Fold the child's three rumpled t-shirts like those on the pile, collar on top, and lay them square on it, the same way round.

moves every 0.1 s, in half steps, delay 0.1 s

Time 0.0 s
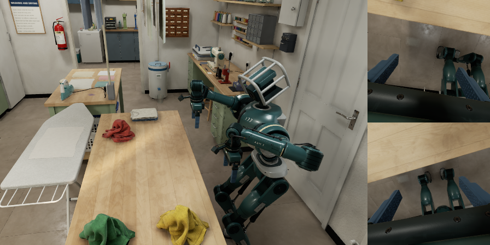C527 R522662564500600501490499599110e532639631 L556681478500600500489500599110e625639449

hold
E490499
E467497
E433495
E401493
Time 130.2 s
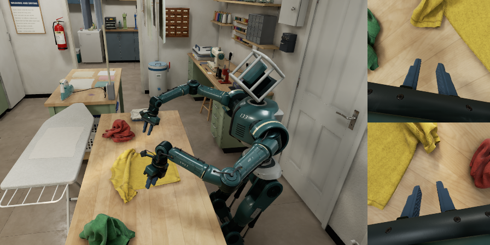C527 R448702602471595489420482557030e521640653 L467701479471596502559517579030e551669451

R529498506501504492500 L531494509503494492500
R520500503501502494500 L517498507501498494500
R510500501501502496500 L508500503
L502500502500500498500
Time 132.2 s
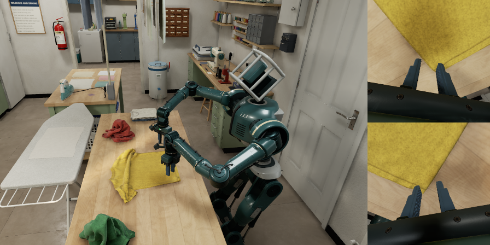C527 R474714586498600500419498558030e517640647 L488714517498600500557501582030e543676466

R516552472 L510552538501500496500
R511544481e492514483 L506544527
R508532489 L506530517e499510504
R505518493 L502518510
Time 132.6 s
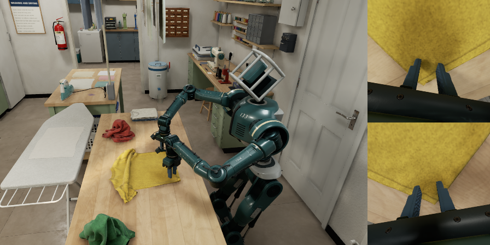C527 R477724581500600501419499558030e514644641 L490724525500600500557500582030e542681472

R503508496
L500502500
hold
hold
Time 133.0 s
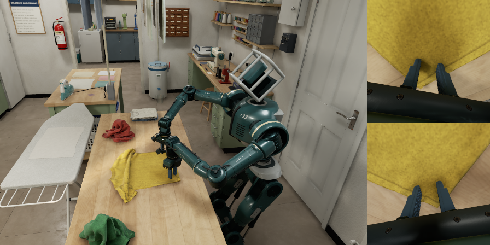C527 R478726580500600501419499558030e514646640 L490726526500600500557500582030e542681472

hold
R500500502
hold
R500498502
R500498502
hold
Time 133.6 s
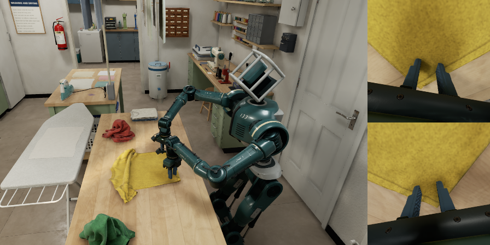C527 R478726581500600501419499558030e514646640 L490726526500600500557500582030e542681472

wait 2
R500502500 L500502500
R500504500
R500506500 L500504500
L500504500
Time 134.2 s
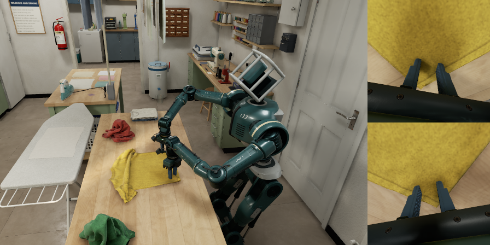C527 R478726581500600500419499558030e514646641 L490726526500600500557500582030e542681472

R500504500 L500506500
R500504500
hold
hold
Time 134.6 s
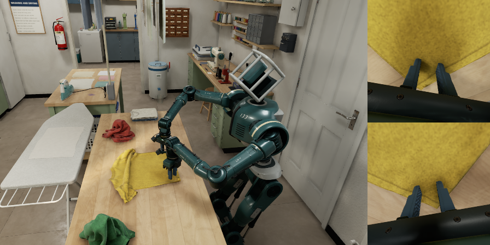C527 R478727581500600501419499558030e514646640 L490726526500600500557500582030e542682472

hold
R506500499 L504502501
R514502498 L512504500
R529504498 L525504496
R547504495 L542504492
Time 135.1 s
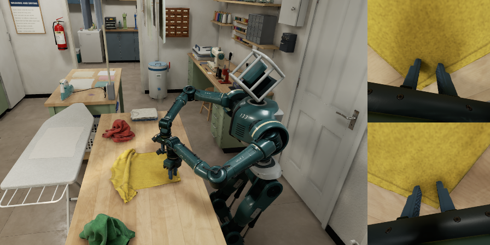C527 R479727580500600501419499558030e514646641 L491727526500600500557500582030e543682471

R562504493 L552504490
R566504492 L556504490
R566504492 L556504490
R568504494 L556504488
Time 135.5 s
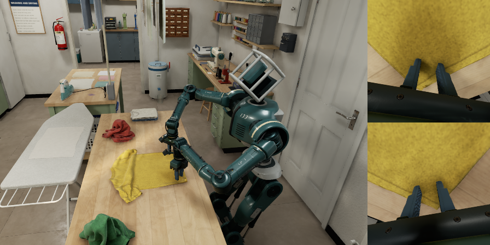C527 R491727579499600500419499558030e516645644 L501727524499600500557500582030e547684466

R568504494 L556504488
R566504492 L556504490
R557504494 L548504491
R541504496 L533504493
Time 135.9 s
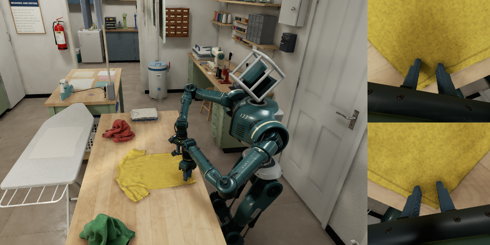C527 R504727578499600500419499558030e517645646 L512727522499600500557500582030e552687460

R523504497 L519504495
L509504497
hold
R502504500
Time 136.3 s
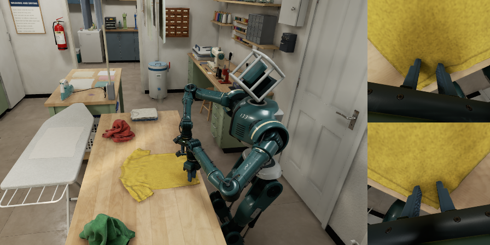C527 R510727578499600500419499558030e517645647 L517727522500600500557500582030e555687458

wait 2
R500498500 L502496500e496490499
R496488501 L502486500498500498500e492480497
R488472502 L500472500e485466494
R477456507500502500500 L500460500e481456491
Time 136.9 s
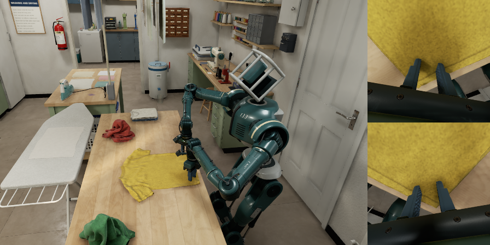C527 R510726578500600501419499558030e517644647 L517725522501600500557500582030e554685457

R461450514500502502500 L500458502e481454491
R444448522497504506500 L502464502e483458493
R431452528495504507500 L503472505e486466496
R425456529495504509500 L503476507
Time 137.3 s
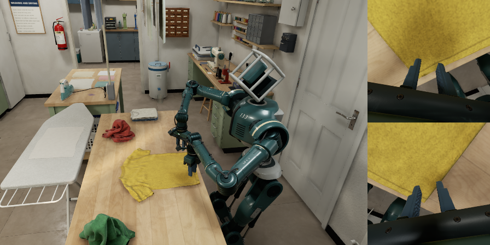C527 R500715581497600499420498560030e519640650 L517717522500600499557500582030e550676456

R423460531497504508500 L503480509e490476502
R422468533497504508500 L503486509
R420474534495504507500 L505488509e492476501
R422478537497502508500 L506490511
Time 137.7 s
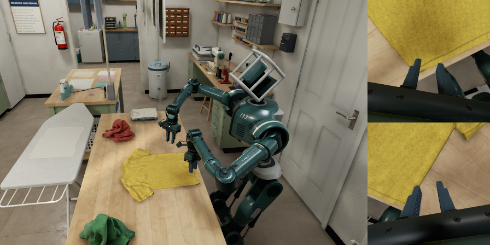C527 R483707588492600496422496562030e522638655 L518713524501600499557500582030e548671456

R421482541497502508500 L507490509
R419488542497502506500e498500498 L507494509
R417492542497504506500 L506494511
R415492542497504506500 L506496511
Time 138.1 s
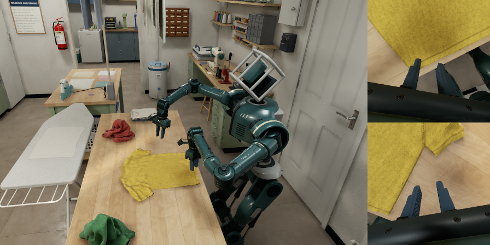C527 R466704596488599493423495564030e522638655 L519711526501600500557500582030e546669457

R417496544497502506500 L504498511
R419498542497502506500 L504498511
R434500535499502506500 L505498509
R447498526 L503498507
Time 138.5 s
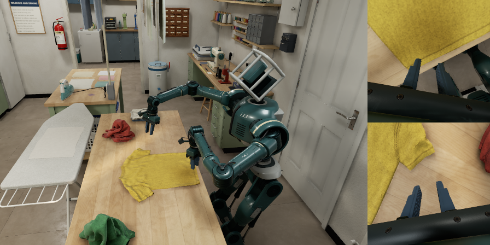C527 R449703605484598491424494565030e519641651 L521710528501600499557500582030e545669458

R465498515 L503500505
R481498507500500502500
R491498503
hold
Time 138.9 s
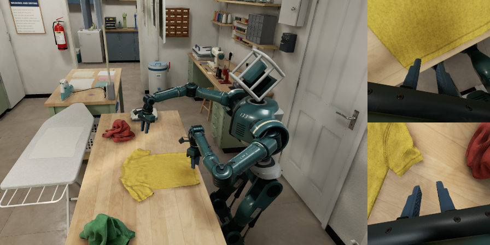C527 R442702608483598491425493565030e517642647 L521710529501600500557500582030e545669459

L500500500
hold
hold
hold
R500500498
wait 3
R500500498500502500503 L499500506500498500503
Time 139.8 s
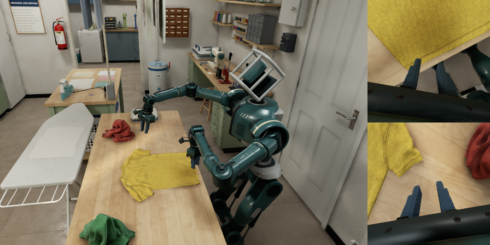C527 R442702607482598491425492565030e517642647 L521710529501600500557500582030e545669459

R501498496498504500500 L498500514500496500500
R499498494498508500495 L494500525500492500495
R499500492498512502500 L490500539500488500500e477496533
R498502486498516502500e499492494 L486500554500482500500e469488546
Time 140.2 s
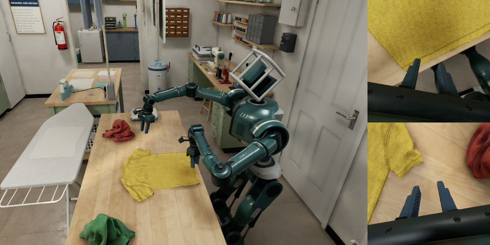C527 R442702607482598491427493568030e517642647 L521710532501600500555500584029e543669462

R496504483498520502500 L484500566500476500500e465476555
R495506481498522502500 L483502570500474500500
R496514483498522502500 L481506572500474500500
R494516483498524502500 L479506574502472500500
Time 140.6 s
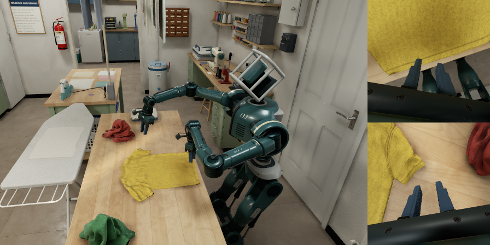C527 R441703603480598492437493577028e516641645 L517710545501600499541500591028e536666473

R493514481496526501500 L481504574502472500500
R493516479496526501500 L481504572500472500500e484496568
R493520479496524501500 L482506568500470500500
R493524481498524502500 L482508564500470502500
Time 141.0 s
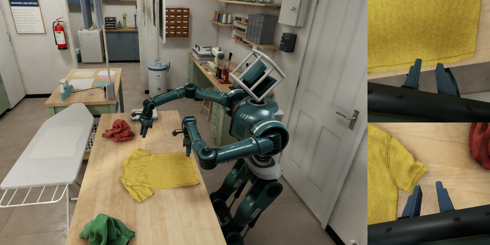C527 R440706599477597493453495588028e515642642 L513712560502600500521500598028e532666489

R491526478498526502500 L485508562502470502500
R489528478496526501500 L489512559502472500500
R487530480496524501500 L489516557502472500500
R489538478496522499500e489514468 L490530553500474502500
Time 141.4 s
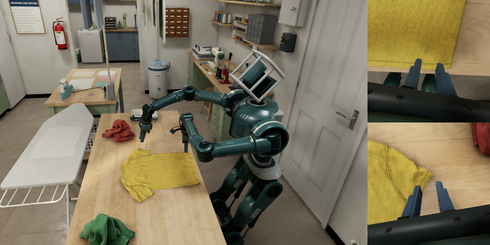C527 R438712594475597496470497595028e513645638 L509713573501600500499500600028e530667502

R489548478496520499500 L491542547500480502500
R492550485496514501500 L496546528500488500500
R497550491 L499544508500494500500
R501532496 L498528500
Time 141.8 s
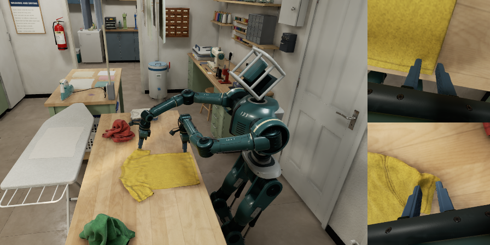C527 R436721590475597496484500599028e511650631 L507721583501600500484500599028e532669513

R502518498500500500500 L500518498
hold
hold
hold
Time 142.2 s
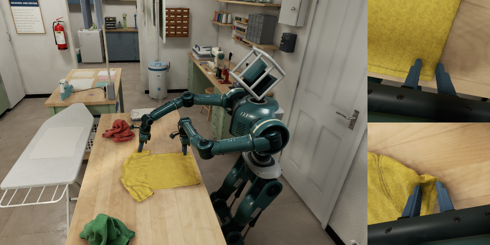C527 R437726589475597496484500599028e511653630 L507726583501600500483500599028e533671513

R500500500 L500500500
R498504500 L500504500
R498506500 L500506500
R498506500 L500506500
R498506500 L500506500
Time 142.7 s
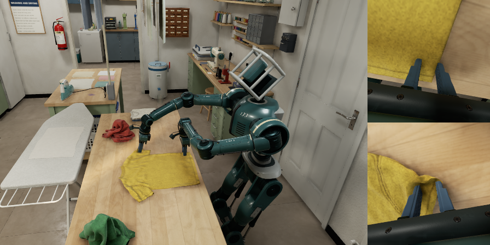C527 R436727589475597496484500599028e511653630 L507726583501600500483500599028e533671513

R500506500 L500506500
R500506500 L500506500
R498508500
hold
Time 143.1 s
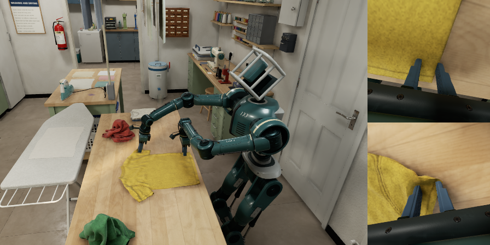C527 R436727589475597496484500599028e511653630 L507727583501600500483500599028e533672513

hold
hold
R500508500500500500490 L500506500502500500490
R500508500500500500490 L500506500502500500490
R500508500500500500490 L500506500500500498490
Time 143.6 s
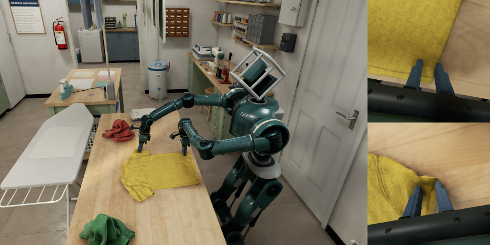C527 R436727589474597496484500599021e511654629 L507727583500600500483500599020e533672513

R500508500500500498491 L500506500500500498491
R500508500500500498491 L500506502500500500493
L498506500500500500495
R502508500500500500495
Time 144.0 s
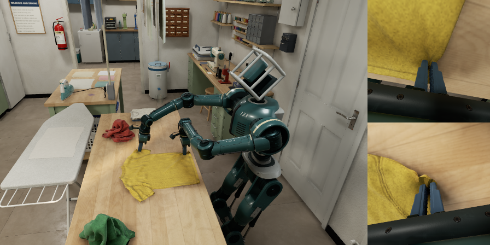C527 R436727589475597496484500599007e511654629 L507727583500600500483500599003e533672512

L500504500
hold
L500506500
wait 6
R500510500
hold
R500508500
hold
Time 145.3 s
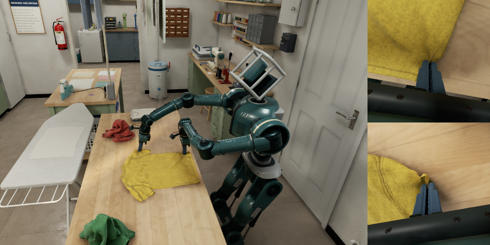C527 R436727589474597496484500599002e511654629 L507727583500600500483500599003e533672513

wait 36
R500506500
R500500498 L500502498502500498500
R501490492500500502500 L499498496504500501500
R500478486499500504500 L499492492504500501500
R503464478499498506500 L502484488506500501500
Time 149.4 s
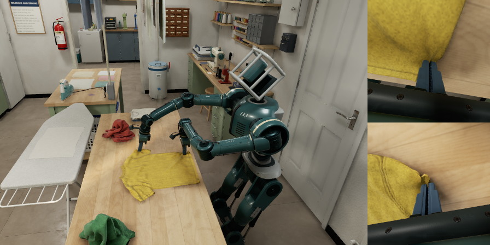C527 R436726588474596496484499599002e511653629 L507726582500600502483498599003e533672511

R508456471499498508500 L504482486508498501500
R507456465499500508500 L504484486508498501500
R506458462499500508500 L502486486510500501500
R504464458503500509500 L502488488512500502500
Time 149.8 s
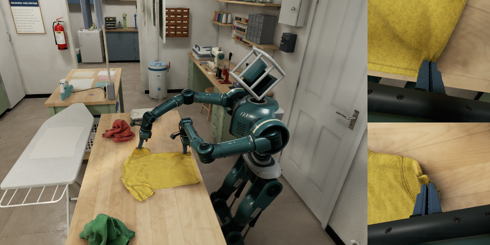C527 R437717582468595495484499599002e511648631 L508723579499600507483493598003e532672506

R505468456507500509500 L502492488514500502500
R505470454509498509500e496472471 L502494486514500500500
R507472455509498509500 L502496484512500500500e506508460
R507478453508500511500e497480465 L502496484512500502500
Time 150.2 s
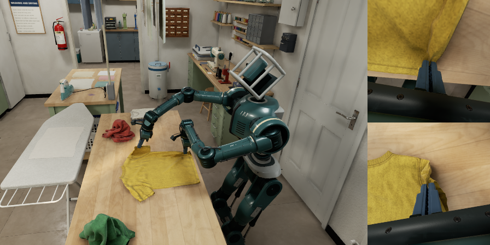C527 R438709572462592499483494598002e511643626 L508720576498599517483483597003e533673498

R507484453508500511500 L502498484514500502500
R506482448508498511500 L502492486516500502500
R510494449511498510500 L504500486516500502500
R510502449511498510500 L500500486516500502500
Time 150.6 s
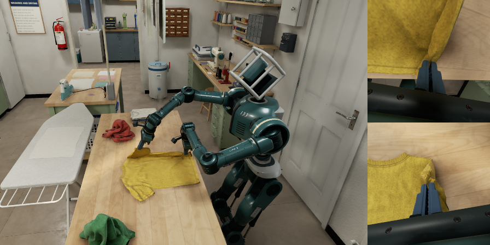C527 R440706562454589505483486598002e510640619 L509720573496596527483473595003e535676489

R510510449511498510500 L500502484516500502500
R510518449513498510500e503506440 L502504484516500502500
R507522453513498510500 L502504484516500502500
R505526452513498510500 L502506484516500502500
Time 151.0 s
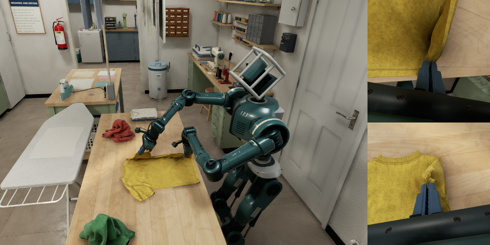C527 R442709551448585512484477596002e510641607 L509721570494592538484461591003e539679481

R507530455511498510500 L500506484516500502500
R507530456513498510500 L502508486514500502500
R504530460513498510500 L502508486514500502500
R506536462511498510500 L502508488514500502500
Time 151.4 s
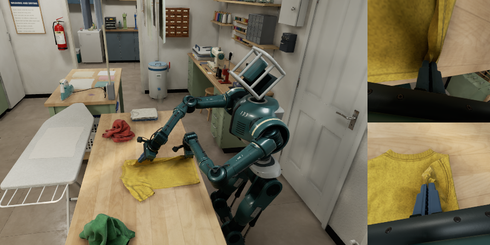C527 R444715542442579518484467593002e513646594 L510722567492587548485451586003e544683473

R507540469511498510500 L502506488512500502500
R508536475509496507500 L501506490510500501500
R505528482507496505500 L503506492508500501500
R501520490505498505500 L503506496506500501500
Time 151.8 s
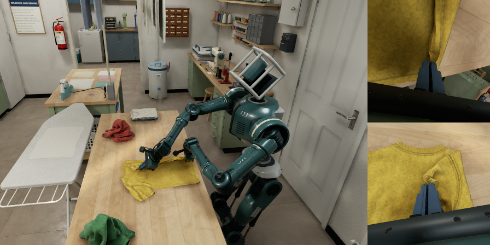C527 R445722536437574522485460590002e517654584 L510723564491583555485444582003e548686468

R501514494
L500502498
hold
hold
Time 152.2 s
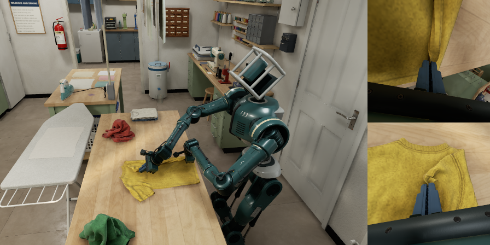C527 R445725535435573523485458589002e519657581 L511724564491582557486443581003e550687467

hold
R500498498 L500500498
R499498494 L501498494
R502498488 L502498486
R505498482 L501498480
R502498486 L501498482
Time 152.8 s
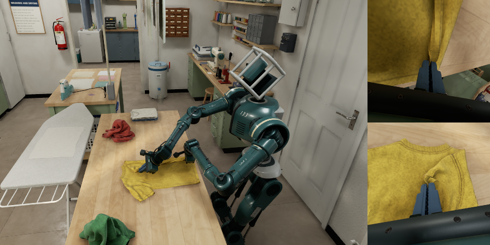C527 R445724534436573523485458589002e519657579 L511724562491582557486443581003e551687465

R499500492 L502500488
hold
L502500498
hold
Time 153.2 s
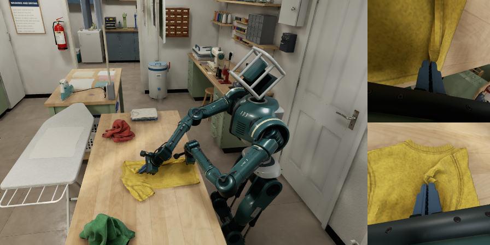C527 R446724531436573523485458589002e521658577 L511724560491582557486443581003e552687463

hold
hold
R500500500500502500520 L498500500502500500519
hold
L500502500500500500500
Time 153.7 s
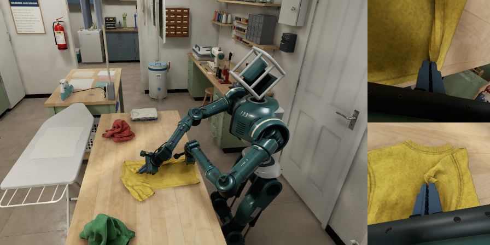C527 R445724532436573524486458590007e521658577 L511723560491582557486442580003e552687463

hold
hold
hold
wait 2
R500498500 L500498500e496508499
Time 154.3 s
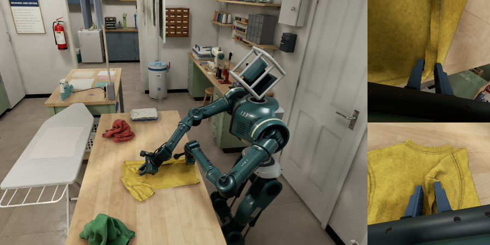C527 R446724531436573524486458590022e521658576 L511724560491582557486442580022e552687463

R503492496 L500494498
R505484493498500500500 L501488494498500500500
R510470487496500499500 L502474488496500499500
R518462487494500497500 L503462480494502499500
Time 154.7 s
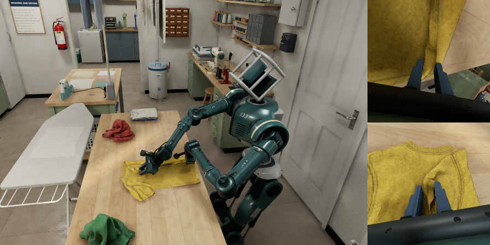C527 R446723531436573523486458590022e520657577 L511722559491582557486443581022e551687463

R529452496489502490500 L501454464488500500500
R539448510482504483500 L502454448482500499500
R546450533481504479500 L500458435480500499500
R547456552481504479500e472444603 L495464426478500499500
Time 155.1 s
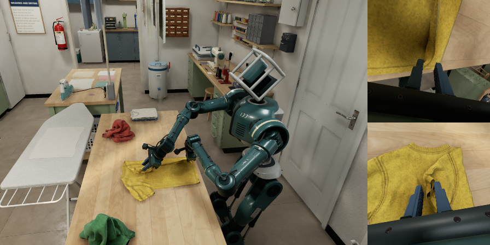C527 R452713530441579518484467593022e516648585 L512713552491586549486450585022e550681459

R545464563481504479500 L494472420478498499500
R543470567481504479500 L492476420480498499500
R540478573481504477500 L488478417480500499500
R537480574483502477500e504484606 L485478415480500499500
